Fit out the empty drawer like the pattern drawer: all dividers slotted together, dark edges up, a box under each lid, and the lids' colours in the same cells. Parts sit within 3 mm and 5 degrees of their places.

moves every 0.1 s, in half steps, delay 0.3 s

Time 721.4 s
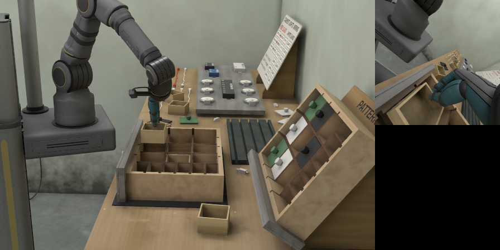C520 R477626603502600504487496599000t514534604i517544605m503542605e433541621

R502510500
R502512500
R500514500i498477487m502482487
R500514500
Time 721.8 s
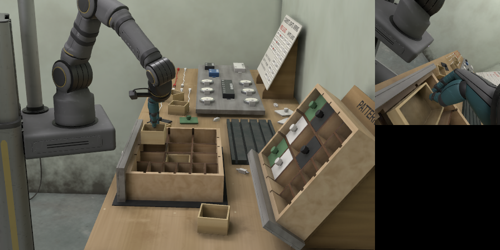C520 R477627603502600505485496599000t514534604i517544605m503542605e434541621

R498514500
R500512500
R500512500
R500510500
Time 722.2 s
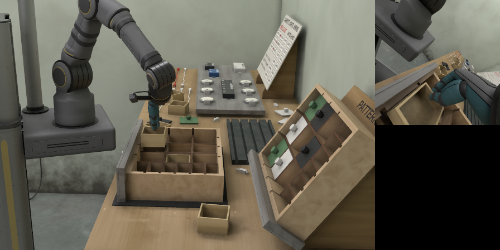C520 R477630603502600505485496599000t514534604i518545605m503542605e435542620

R500510502
R500510502
R500510502
R502510500
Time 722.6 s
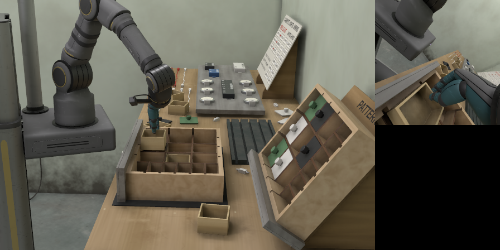C520 R476632603502600505485496599000t514534604i518545605m503542605e436542619

R502508500t501537475
hold
hold
hold
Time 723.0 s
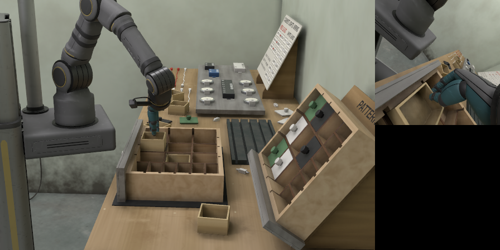C520 R476634603502600505485496599000t514534604i518545605m503542605e436543619

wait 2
R500500500
R500504502
R500508502t501537476m502481486
R500512502
R500514500
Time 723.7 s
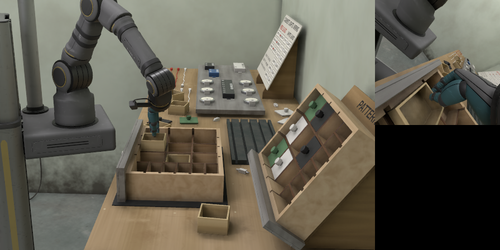C520 R476634603502600505485496599000t513534604i518545605m503542605e436543619

R500514500
R500512500
R500512502
R502510502
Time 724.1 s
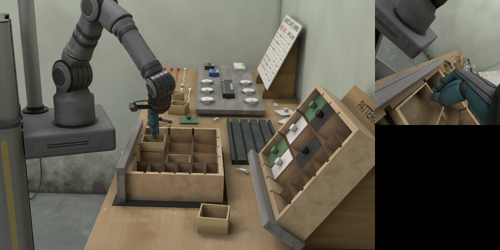C520 R476636603502600505485496599000t513534604i518544605m503542605e437544618

R502508502
hold
R500502500
hold
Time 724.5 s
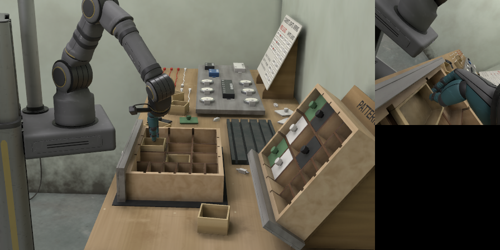C520 R476638603502600505485496599000t513534604i518544605m503542605e438544618

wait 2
Rt500530484i498483491m501485490
Rt499511496i499494498m501495497
Rt500499500i500501500m500501500
hold
